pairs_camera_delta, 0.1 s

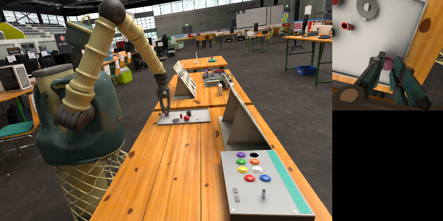R 0 -7 1370, 13 93 33, -98 7 19, 21. Base. Camera 515, -13 -93 -34

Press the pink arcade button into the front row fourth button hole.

position x=-1 y=-10 z=-19 rotation rx=-0.1 ry=+0.0 rz=-0.1 grip=-9
